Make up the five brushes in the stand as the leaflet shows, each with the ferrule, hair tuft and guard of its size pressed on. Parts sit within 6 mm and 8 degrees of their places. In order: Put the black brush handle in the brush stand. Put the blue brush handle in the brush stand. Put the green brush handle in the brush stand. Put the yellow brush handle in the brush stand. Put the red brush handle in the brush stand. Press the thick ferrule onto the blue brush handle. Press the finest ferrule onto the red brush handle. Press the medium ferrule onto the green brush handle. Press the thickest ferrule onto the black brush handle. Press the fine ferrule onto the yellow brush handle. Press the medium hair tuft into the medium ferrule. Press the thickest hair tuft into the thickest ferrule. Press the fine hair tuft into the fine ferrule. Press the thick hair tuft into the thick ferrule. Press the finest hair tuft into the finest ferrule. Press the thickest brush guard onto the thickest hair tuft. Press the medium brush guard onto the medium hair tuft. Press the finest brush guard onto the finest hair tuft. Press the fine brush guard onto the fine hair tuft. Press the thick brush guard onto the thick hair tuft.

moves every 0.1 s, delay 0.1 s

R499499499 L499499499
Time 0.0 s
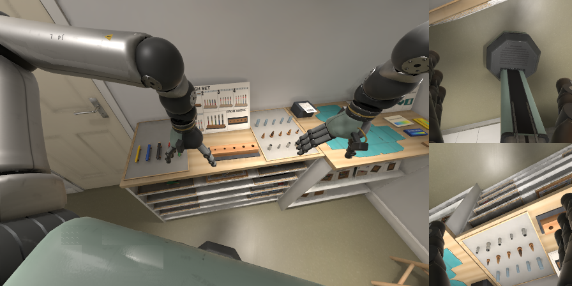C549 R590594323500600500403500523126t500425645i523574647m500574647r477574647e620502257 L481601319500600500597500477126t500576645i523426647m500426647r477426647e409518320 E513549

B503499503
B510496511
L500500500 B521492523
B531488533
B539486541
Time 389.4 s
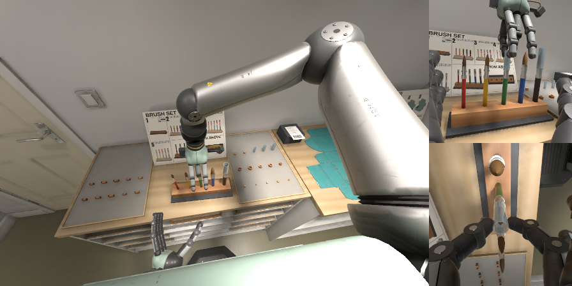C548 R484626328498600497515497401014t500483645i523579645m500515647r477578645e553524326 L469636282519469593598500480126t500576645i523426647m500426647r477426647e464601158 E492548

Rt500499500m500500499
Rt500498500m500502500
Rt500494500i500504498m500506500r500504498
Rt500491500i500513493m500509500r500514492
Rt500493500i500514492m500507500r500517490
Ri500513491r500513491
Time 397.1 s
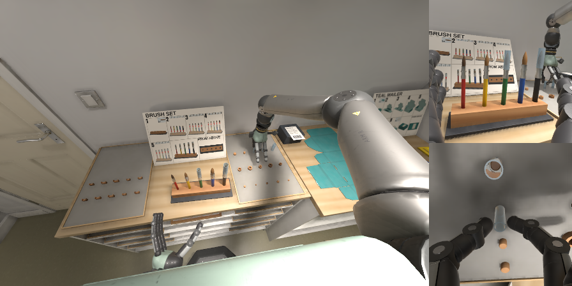C548 R561664388500600500515500401014t500483645i523602629m500515647r477603629e584555327 L469636281519469593598500480126t500576645i523426647m500426647r477426647e463602158 E492548

Rt500505500m500494500
Rt500502499m500495498r500499501
Rt500505497i500496503m500491495r500495504
Rt500507496i500494505m500488494r500494505
Ri500494505m500489495r500494505
Rt500508497i500494505m500489496r500494505
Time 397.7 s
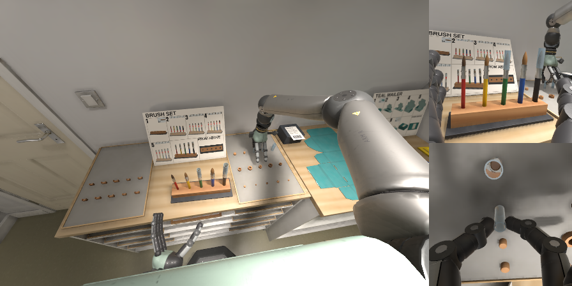C548 R561664388500600500515500401009t500485645i523599632m500512646r477599632e584555327 L469636281519469593598500480126t500576645i523426647m500426647r477426647e463602158 E492548

Ri500494505r500494505
Ri500493505r500493505
Ri500493504r500493504
hold
Rt500506498i500494503m500490496r500494504
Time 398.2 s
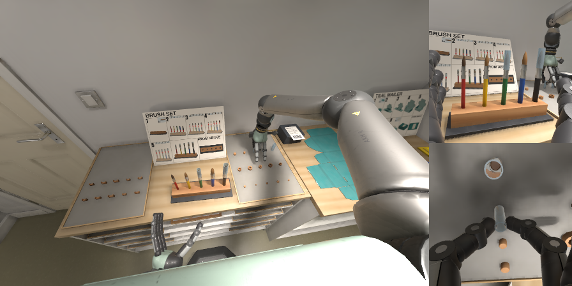C548 R561664388500600500515500401009t500486644i523589639m500512646r477589639e584555327 L469636281519469593598500480126t500576645i523426647m500426647r477426647e463602158 E492548

Rt500503499i500494503m500493497r500494503
Ri500497501m500494498r500497501
Ri500502499r500502498
Ri500505497r500506497
Ri500505497r500505497
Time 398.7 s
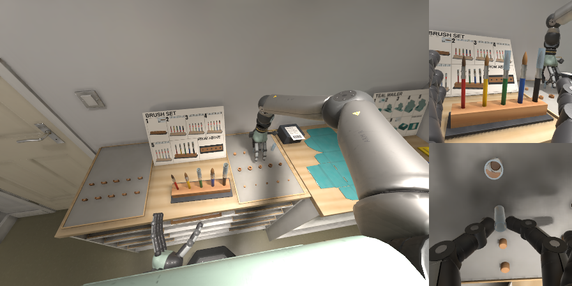C548 R561664388500600500515500401010t500485645i523584642m500513647r477583642e584555327 L469636281519469593598500480126t500576645i523426647m500426647r477426647e463602158 E492548

hold
hold
Ri500502499r500502499
R500497499
R500495499
R500492499
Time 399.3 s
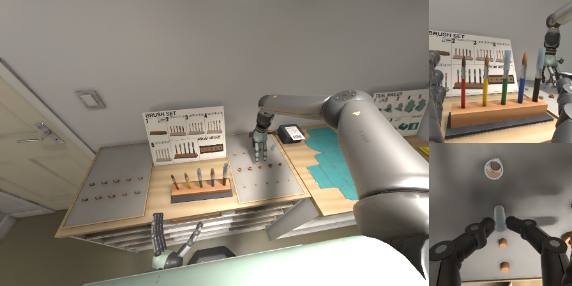C548 R561664388500600500515500401010t500485645i523590639m500513647r477590639e584555327 L469636281519469593598500480126t500576645i523426647m500426647r477426647e463602158 E492548

R499487499
R498482498
R494474495
R489467493
R484459491
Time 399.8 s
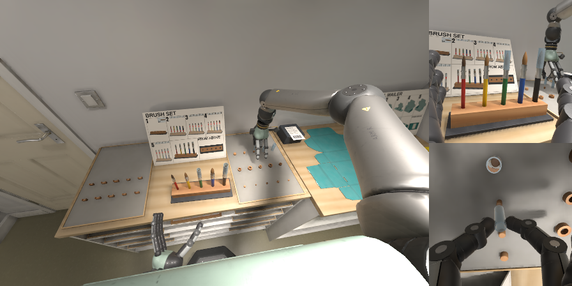C548 R560656387500600500515500401010t500485645i523590638m500513647r477590639e587550326 L469636281519469593598500480126t500576645i523426647m500426647r477426647e463602158 E492548

R480456488
R477456487t500504499i500499501m500493497r500499501
R477458486t500505499i500497502m500492497r500498501
R477463484t500506498i500495503m500490496r500495503e495478497
R476467482i500494503r500495503
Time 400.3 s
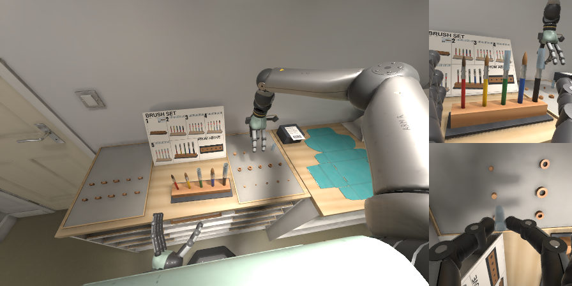C548 R549634382500600501515501401010t500485645i523589639m500512647r477589639e589538324 L469636281519469593598500480126t500576645i523426647m500426647r477426647e463602158 E492548

R474469479i500493504m500490496r500494503e493475496
R472469476i500494503r500494503
R470471474t500506498i500495503e489474495
R468474472m500489496r500496502e486474494
R467477472t500507497i500498501
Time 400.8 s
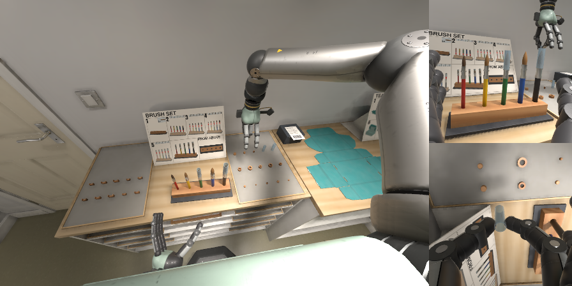C548 R535617370500600500515500401009t500486645i523580644m500512646r477581643e586524321 L469636282519469593598500480126t500576645i523426647m500426647r477426647e463602158 E492548

R467483472m500488495e485484498
R466490473i500499500r500498501e481483498
R466496474i500499500
R465498474
R465498474
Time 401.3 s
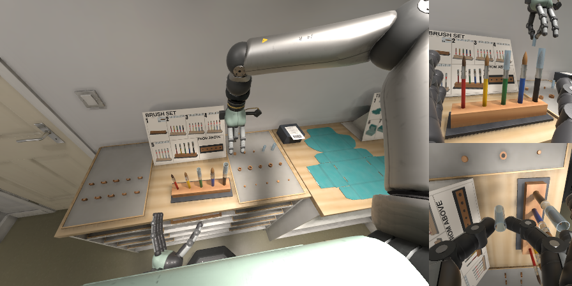C548 R517609356500600500515500401008t500486645i523578645m500512646r477578645e578514319 L469636282519469593598500480126t500576645i523426647m500426647r477426647e464601158 E492548

R464499473
R463500473
R462501473e470498503
R462501473
R461500474500500500500
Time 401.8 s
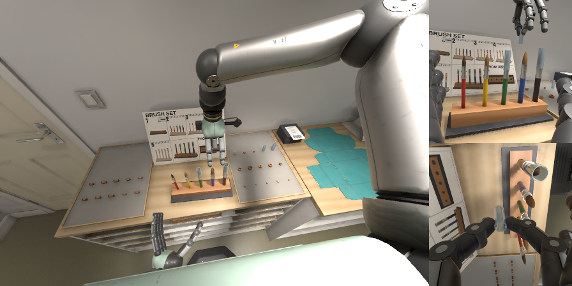C548 R497609342500600500515500401008t500486645i523577645m500512646r477578645e564514321 L469636282519469593598500480126t500576645i523426647m500426647r477426647e464601158 E492548

R460500475
R461499478
R461499480
R461499484
R462501487
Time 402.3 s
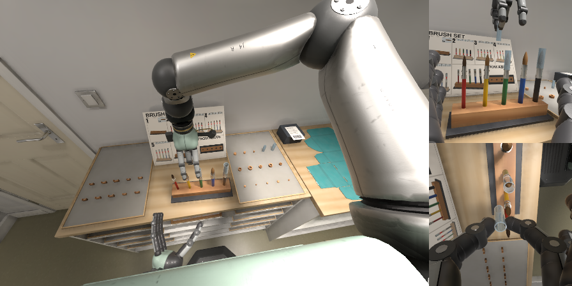C548 R476609329501600500515500401008t500486645i523577645m500512646r477578645e545515321 L469636282519469593598500480126t500576645i523426647m500426647r477426647e464602158 E492548

R464510491e464507493
R466518494
R478518496
R491513498
R499509498
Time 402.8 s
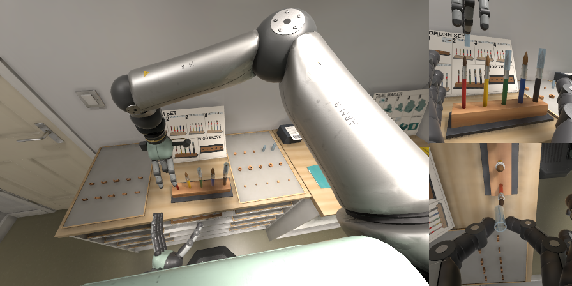C548 R457616325501600500515500401008t500486645i523577645m500512646r477578645e527520318 L470636282519469593598499480126t500576645i523426647m500426647r477426647e465602158 E492548

R501506498
hold
R500500499
hold
hold
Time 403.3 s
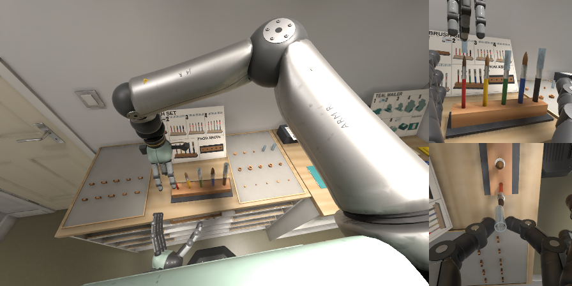C548 R456619325501600500515500401008t500486645i523577645m500512646r477578645e526522318 L469636282519469593598500480126t500576645i523426647m500426647r477426647e464602158 E492548

hold
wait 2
R502500499
R503500499
hold
hold
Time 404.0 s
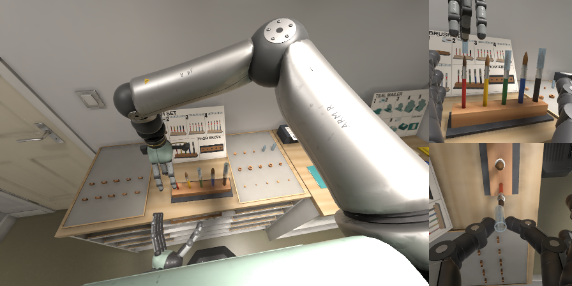C548 R457619325501600500515500401008t500486645i523577645m500512646r477578645e526522319 L470636282519469593598500480126t500576645i523426647m500426647r477426647e464602158 E492548

hold
R500499499499500500500
R500500499497500500500
R500501498496500500500
R501502498497500499500
R501503499
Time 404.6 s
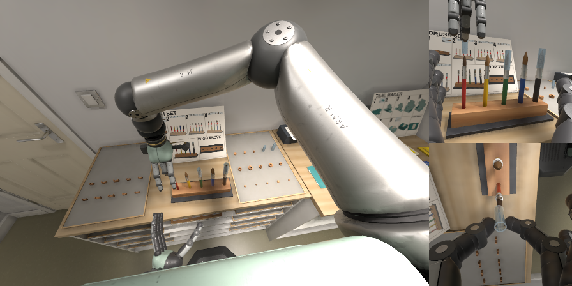C548 R456619325501600496515496401008t500486645i523577645m500512646r477578645e526523319 L470636282519469593598500480126t500576645i523426647m500426647r477426647e464602158 E492548

R501503499499500500500
R501504499
R502505499
R501505499
R501504499
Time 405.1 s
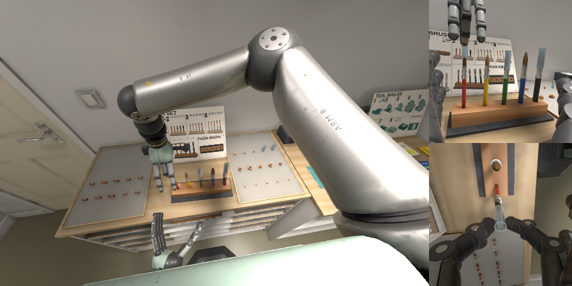C548 R457622324501600494515494401008t500486645i523577645m500512646r477578645e525524319 L470636282519469593598500480126t500576645i523426647m500426647r477426647e464602158 E492548

R501504499
R501505499
R501505499
R502505500
R502504500
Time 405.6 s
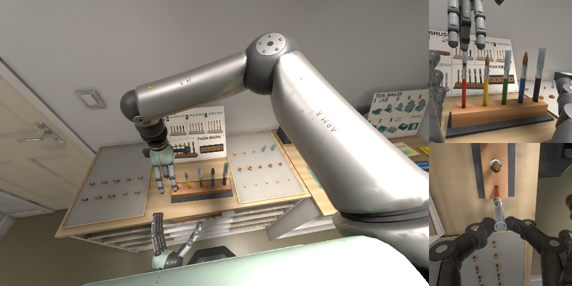C548 R457625324501600494515494401008t500486645i523577645m500512646r477578645e525526320 L470636282519469593598500480126t500576645i523426647m500426647r477426647e464602158 E492548

R501504499
R501505499
R501505499
R501504499
R501504499
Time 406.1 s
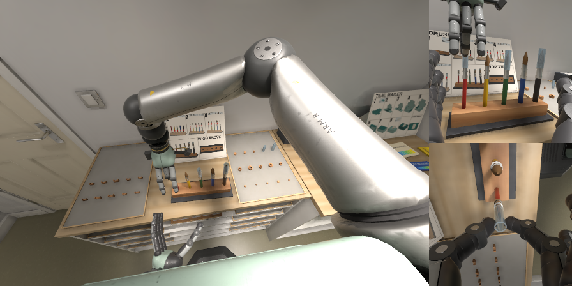C548 R457628325501600494515494401008t500486645i523577645m500512646r477578645e525528320 L470636282519469593598500480126t500576645i523426647m500426647r477426647e464602158 E492548

R500504499
R500503499
hold
R501501499
R501502499
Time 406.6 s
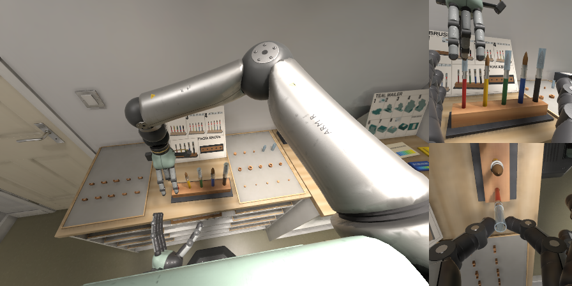C548 R457630325501600494515494401008t500486644i523577645m500512646r477578645e524529321 L470636282519469593598500480126t500576645i523426647m500426647r477426647e464602158 E492548

hold
R501502499
hold
R501503499
R501504499
R501499499
hold
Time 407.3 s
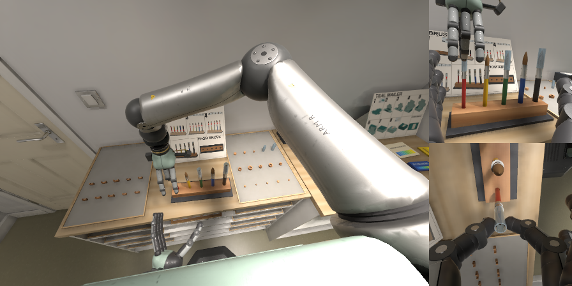C548 R456630325501600495515494401008t500486644i523577645m500512646r477578645e524530321 L469636282519469593598500480126t500576645i523426647m500426647r477426647e464602158 E492548

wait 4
Rm500489496
Rt500503499m500495498
Rt500499500m500499500
Rm500501500
Rt500499500
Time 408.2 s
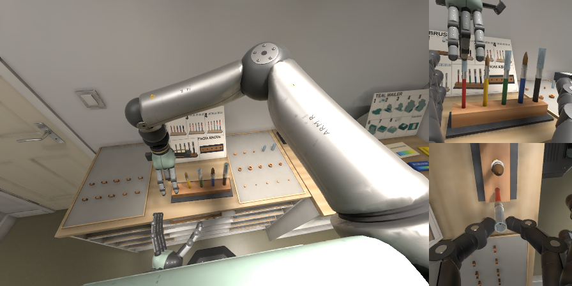C548 R456630325501600494515494401010t500485644i523577645m500513646r477578645e524530321 L470636282519469593598500480126t500576645i523426647m500426647r477426647e464602158 E492548

Rt500499500m500501500
Rt500498500m500501500
R501499499t500494500i500503499m500506500r500503499
Rt500491500i500512494m500509500r500513493
Rt500493500i500514492r500516490
Ri500514492r500517489
Ri500513491r500513491
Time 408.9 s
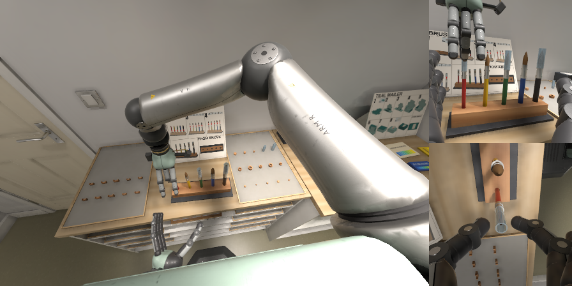C548 R457630325501600494515494401026t500477645i523587641m500521647r477588640e524530321 L470636282519469593598500480126t500576645i523426647m500426647r477426647e464602158 E492548

Ri500511492r500509493
Ri500507494
hold
Rr500503497
Ri500501499
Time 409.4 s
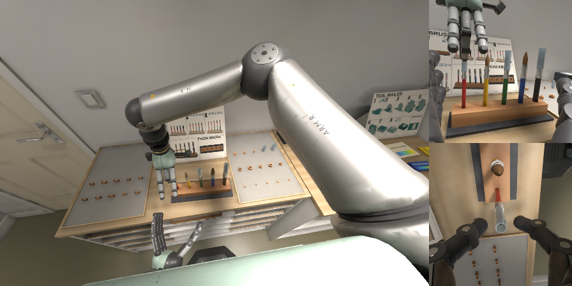C548 R457630325501600494515494401030t500476645i523602630m500523647r477599632e524530321 L470636282519469593598500480126t500576645i523426647m500426647r477426647e464602158 E492548

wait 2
Rt500498500m500502500
R500497499
R500494499
R501490499
R503484499
R506479500501500500500
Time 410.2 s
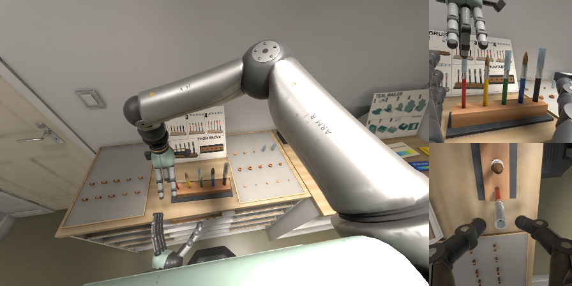C548 R456628325501600494515494401033t500474645i523602629m500525647r477600632e525528320 L470636282519469593598500480126t500576645i523426647m500426647r477426647e464602158 E492548

R521473503504500501500
R535470506505500501500
R542479510504500501500
R544491514
R543498517
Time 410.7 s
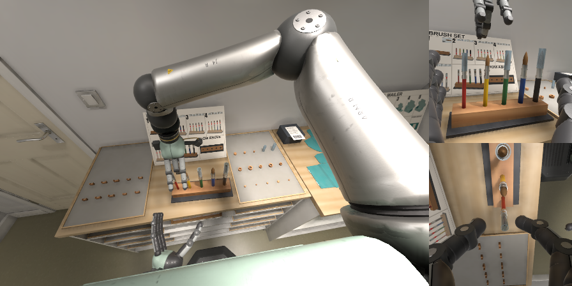C548 R469615328500600500515501401033t500474645i523602629m500525647r477600632e539519322 L470636282519469593598500480126t500576645i523426647m500426647r477426647e464602158 E492548

R543500518e538495503
R544500518
R544499519
R546499520
R546499520
